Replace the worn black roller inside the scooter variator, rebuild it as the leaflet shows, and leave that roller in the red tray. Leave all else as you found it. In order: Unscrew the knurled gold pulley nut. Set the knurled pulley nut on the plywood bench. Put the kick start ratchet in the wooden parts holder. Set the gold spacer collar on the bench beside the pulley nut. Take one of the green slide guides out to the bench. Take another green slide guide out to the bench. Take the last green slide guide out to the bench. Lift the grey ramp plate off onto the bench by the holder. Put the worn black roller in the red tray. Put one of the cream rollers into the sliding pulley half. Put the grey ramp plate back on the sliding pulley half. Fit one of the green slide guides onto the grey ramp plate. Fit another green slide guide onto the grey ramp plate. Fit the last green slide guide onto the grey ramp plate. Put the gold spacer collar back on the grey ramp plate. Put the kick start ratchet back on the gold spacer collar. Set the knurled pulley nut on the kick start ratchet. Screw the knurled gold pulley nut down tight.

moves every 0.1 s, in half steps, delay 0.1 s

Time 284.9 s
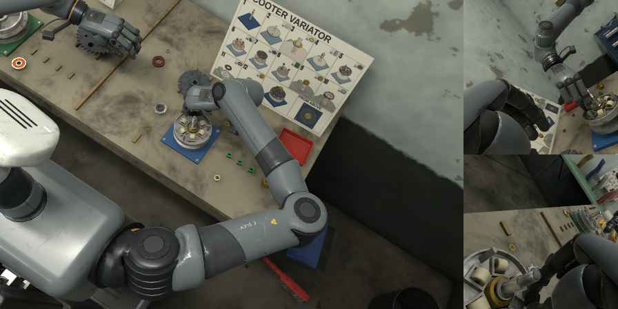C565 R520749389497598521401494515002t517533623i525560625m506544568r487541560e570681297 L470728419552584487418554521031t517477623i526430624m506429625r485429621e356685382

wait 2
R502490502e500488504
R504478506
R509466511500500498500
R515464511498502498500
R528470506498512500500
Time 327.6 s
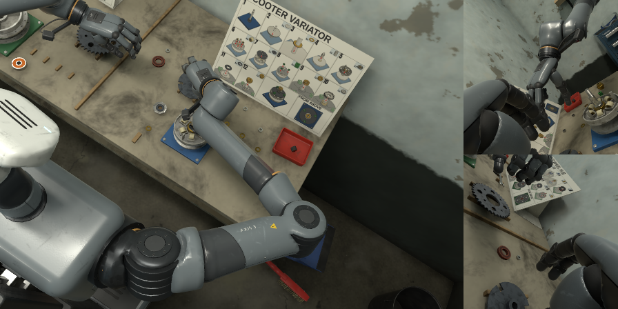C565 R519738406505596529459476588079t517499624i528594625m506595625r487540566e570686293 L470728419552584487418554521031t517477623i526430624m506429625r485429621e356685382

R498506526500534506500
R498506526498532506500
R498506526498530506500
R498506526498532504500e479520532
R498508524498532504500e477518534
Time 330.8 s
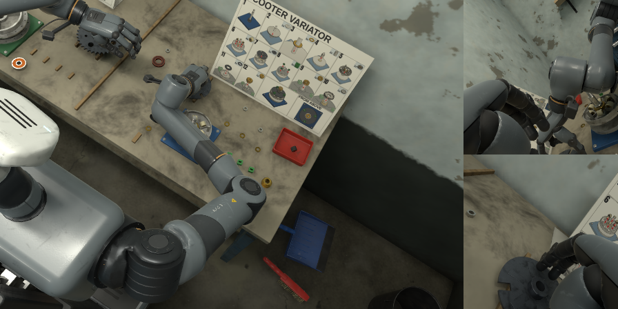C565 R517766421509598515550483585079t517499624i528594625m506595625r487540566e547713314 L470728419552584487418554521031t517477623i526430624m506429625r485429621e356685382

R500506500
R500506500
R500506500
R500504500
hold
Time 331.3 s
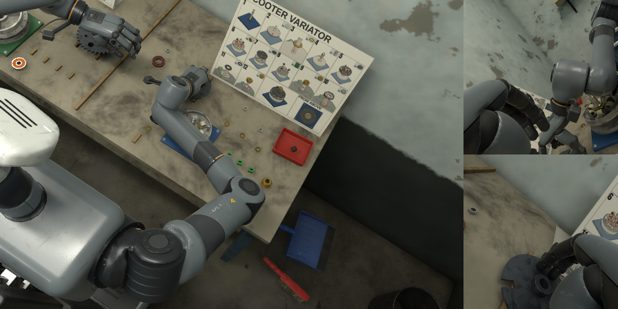C565 R517768421509598515550483585079t517499624i528594625m506595625r487540566e547714314 L470728419552584487418554521031t517477623i526430624m506429625r485429621e356685382

hold
hold
R500500500
R500502500
hold
R500504500
hold
R500500500
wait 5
Rt500503500i500498500m500497500
Rt500505500i500496500m500495500
Rt500505500i500496500
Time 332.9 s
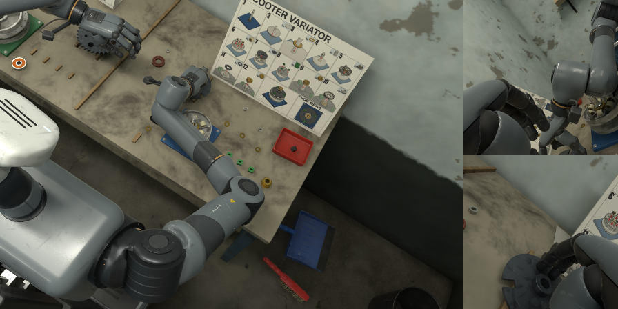C565 R517768421509598515550482585078t517500624i528594625m506595625r487540566e546714314 L470728419552584487418554521031t517477623i526430624m506429625r485429621e356685382

Rt500505500i500496500m500495500
Rt500505500i500496500m500495500
Rt500505500i500495500m500495500
Rt500504500i500495500m500495500
Rt500499500i500495500m500495500
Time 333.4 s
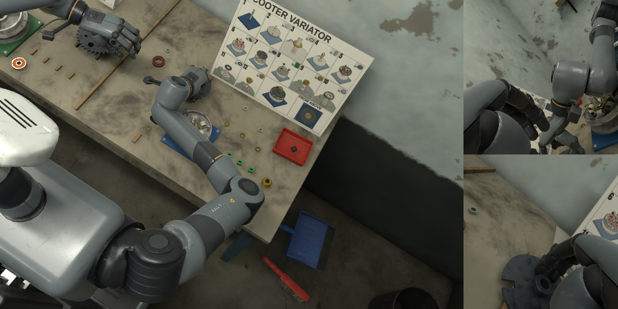C565 R517768421509598515550482585064t517507624i527586625m506589624r487540566e546714314 L470728419552584487418554521031t517477623i526430624m506429625r485429621e356685382

Ri500501500m500495500
R500502498i500501500m500495500
Rm500495500
Rm500495500
Rt500501500m500499500
Rt500508500i500497500m500497500r500500499
Rt501514500i500493500m500494500r500500497
R500504500502500500500t501518499i499491500m500491499
R500504500504500498500r500500497
R500504498504500498500t501517499i499491500m500490499r500500497
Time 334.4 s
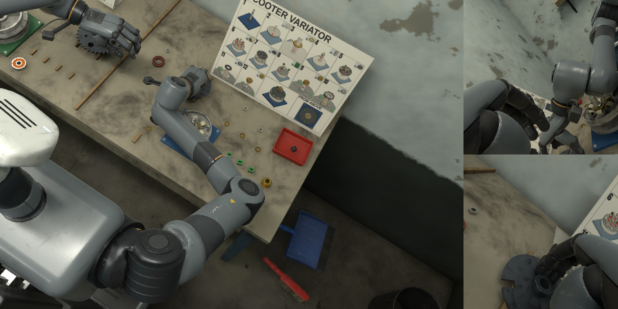C565 R517768421509598516550481585060t517509624i527585625m506586624r487540564e546714314 L470728419552584487418554521031t517477623i526430624m506429625r485429621e356685382

R500504500502502498500m500490499
Rr500500497
R500504500500500500500r500500497
hold
Rr500501498
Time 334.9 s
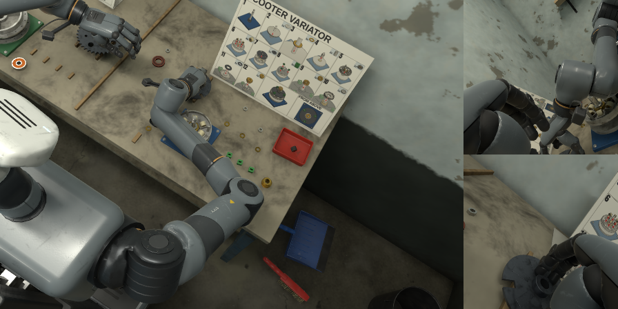C565 R517768421511598518550479584059t516509624i527585625m506585624r487540560e546715314 L470728419552584487418554521031t517477623i526430624m506429625r485429621e356685382

hold
hold
Rr500501499
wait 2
Rt502520498i499490499m500489498r500501499
Rt503523497i499488499m500488498
Rt503524497m500487498
hold
R502500500
R502498500
R500496500
R500494500
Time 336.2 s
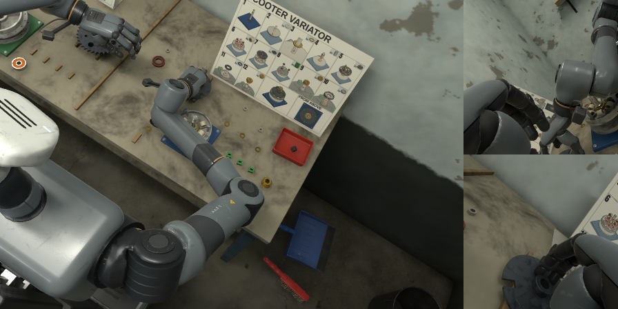C565 R517768421511598518550479584058t517510624i527584625m506585624r486543556e546715314 L470728419552584487418554521031t517477623i526430624m506429625r485429621e356685382

R500492500
R500492498
R498496498t501515498i499489499m500488498
R500496500
R500494500
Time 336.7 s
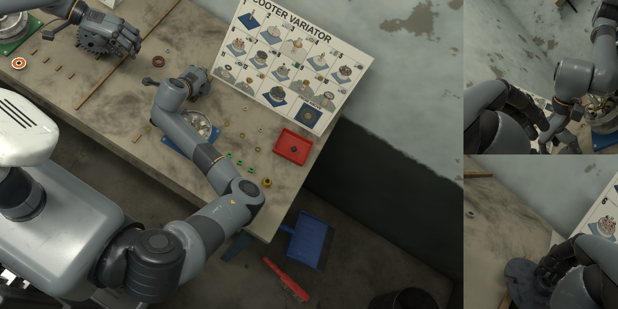C565 R517766421511598519550478584049t518517623i527583625m506583624r486543556e547715314 L470728419552584487418554521031t517477623i526430624m506429625r485429621e356685382

R500492500
R500492500
hold
Rt500515498
hold
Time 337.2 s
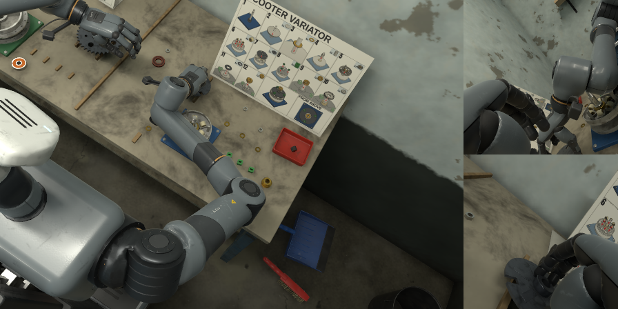C565 R517765421511598518550479584049t518517623i527582625m506583624r486543556e547714314 L470728419552584487418554521031t517477623i526430624m506429625r485429621e356685382

hold
R498492498504500500500
R498484496506500498500
R500474494510502497500
R500464494514502497500
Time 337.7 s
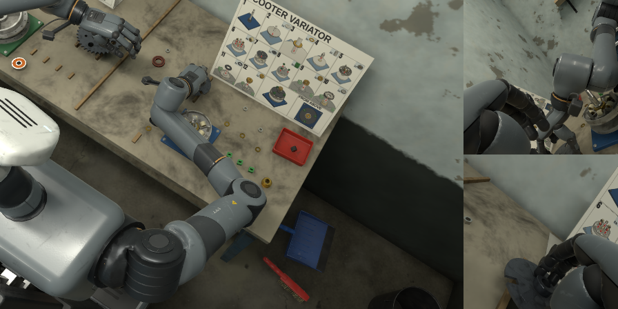C565 R517763420511597521550476583049t517517623i527582625m506583624r486543556e547714313 L470728419552584487418554521031t517477623i526430624m506429625r485429621e356685382

R499458492514500497500
R499454488514498497500e519490485
R501452486512492497500e526482482
R501450484508488497500e528480480
R501450482504488496500t499515498i500489499
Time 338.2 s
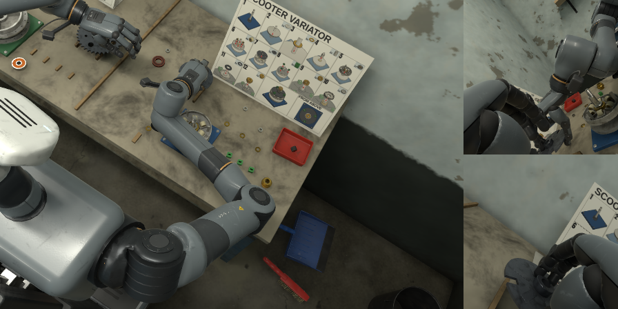C565 R517752418513593533546465581049t517517623i527582625m506583624r486543556e552712309 L470728419552584487418554521031t517477623i526430624m506429625r485429621e356685382

R501450482504486498500
R501450482506486498500
R502450480506486498500
R502450480504488498500e526472478
R502452480504486496500
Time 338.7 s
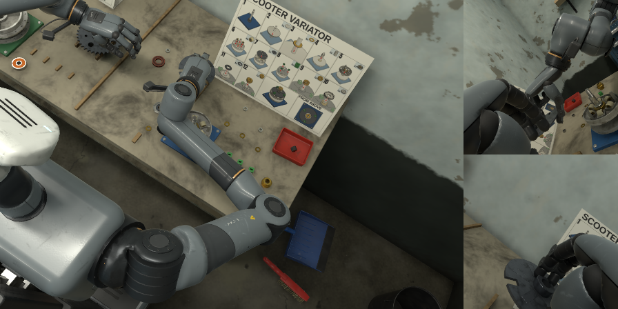C565 R518738413510591539535460584049t515517623i527582625m506583624r486543556e559707302 L470728419552584487418554521031t517477623i526430624m506429625r485429621e356685382

R502460478504486498500
R502468474504484498500t502515498i500490499
R503480468502482500500
R505492464500480500500
R505498462500480500500
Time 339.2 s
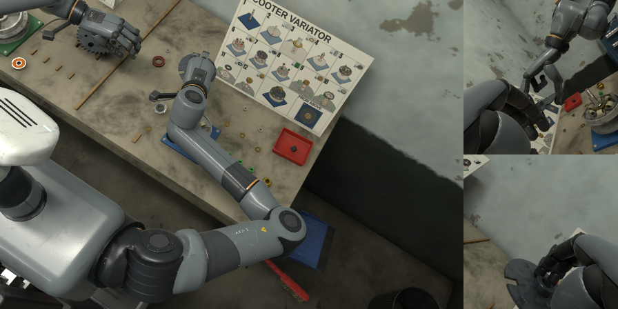C565 R518730406505590543521457588049t516517623i527582625m506583624r486543556e566701294 L470728419552584487418554521031t517477623i526430624m506429625r485429621e356685382

R505498462500480500500
R503498462500480500500
R503498464500480500500
R503498464500480500500e514470455
R505498464500480500500e511466457
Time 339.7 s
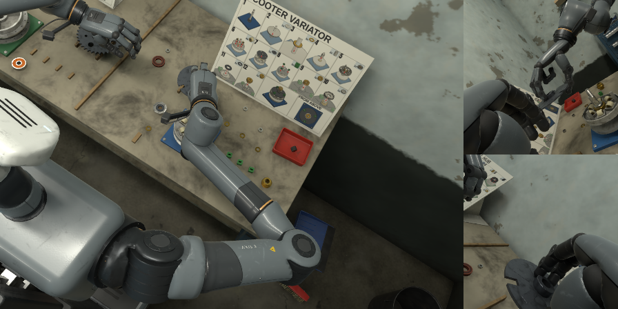C565 R519730397497590543504457590049t516517623i527582625m506583624r486543556e570696280 L470728419552584487418554521031t517477623i526430624m506429625r485429621e356685382

R505498464500480500500e510468457
R505498462500480502500e506468456
R503498462500480502500e505466458
R505498464500480500500
R505498464500480500500
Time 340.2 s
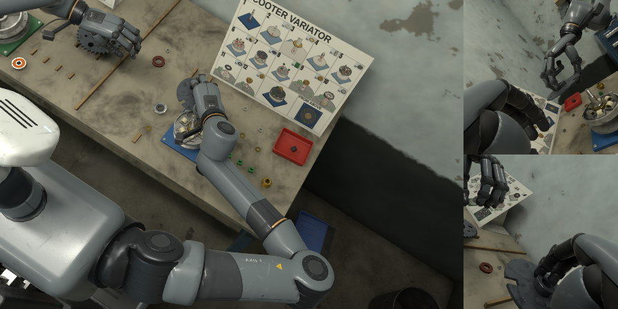C565 R520730387489590542487457589049t516517623i527582625m506583624r486543556e573687269 L470728419552584487418554521031t517477623i526430624m506429625r485429621e356685382

R505498466500480500500t503515499i500490499
R503508468500482500500
R502516472500484500500
R504526476500488500500
R503530482500492500500
